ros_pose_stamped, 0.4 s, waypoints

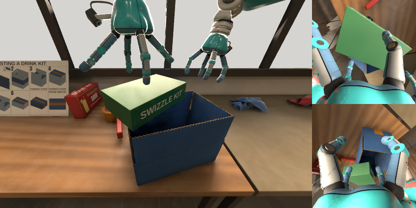R 487 -296 246, -6 25 -97, -85 49 18, 100, tips 0 -57 123, 57 0 123, 0 56 123, -57 0 123. L 426 -50 287, 0 0 -100, 97 25 0, 98, tips 0 60 127, 104 0 100, 0 -52 128, -104 0 100. Base. Head -16 30. Camera 164 -25 346, 83 -24 -50, -27 -96 0
right_pose: {position: {x: 0.4866, y: -0.2961, z: 0.2456}, orientation: {x: -0.491, y: 0.861, z: 0.126, w: 0.035}}
right_gripper: {position: 0.1003}
right_thumb: {thumb_x: 0.0000, thumb_y: -0.0572, thumb_z: 0.1234}
right_index: {index_x: 0.0570, index_y: 0.0000, index_z: 0.1234}
right_middle: {middle_x: 0.0000, middle_y: 0.0565, middle_z: 0.1233}
right_ring: {ring_x: -0.0565, ring_y: 0.0000, ring_z: 0.1232}
left_pose: {position: {x: 0.4259, y: -0.0503, z: 0.2866}, orientation: {x: 0.610, y: 0.792, z: -0.001, w: 0.001}}
left_gripper: {position: 0.0984}
left_thumb: {thumb_x: 0.0000, thumb_y: 0.0600, thumb_z: 0.1274}
left_index: {index_x: 0.1040, index_y: 0.0000, index_z: 0.1002}
left_middle: {middle_x: 0.0000, middle_y: -0.0518, middle_z: 0.1284}
left_ring: {ring_x: -0.1040, ring_y: 0.0000, ring_z: 0.1003}
base: {forward: 0.0000, left: 0.0000, turn_left: 0.000}
head: {pan: -0.277, tilt: 0.524}

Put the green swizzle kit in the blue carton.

right_pose: {position: {x: 0.4784, y: -0.3093, z: 0.2454}, orientation: {x: -0.481, y: 0.867, z: 0.124, w: 0.034}}
right_gripper: {position: 0.1009}
right_thumb: {thumb_x: 0.0000, thumb_y: -0.0581, thumb_z: 0.1233}
right_index: {index_x: 0.0577, index_y: 0.0000, index_z: 0.1232}
right_middle: {middle_x: 0.0000, middle_y: 0.0568, middle_z: 0.1233}
right_ring: {ring_x: -0.0568, ring_y: 0.0000, ring_z: 0.1231}
left_pose: {position: {x: 0.4258, y: -0.0399, z: 0.2867}, orientation: {x: 0.600, y: 0.800, z: -0.002, w: 0.000}}
left_gripper: {position: 0.0987}
left_thumb: {thumb_x: 0.0000, thumb_y: 0.0601, thumb_z: 0.1274}
left_index: {index_x: 0.1055, index_y: 0.0000, index_z: 0.0983}
left_middle: {middle_x: 0.0000, middle_y: -0.0516, middle_z: 0.1284}
left_ring: {ring_x: -0.1050, ring_y: 0.0000, ring_z: 0.0980}
base: {forward: 0.0003, left: 0.0027, turn_left: -0.046}
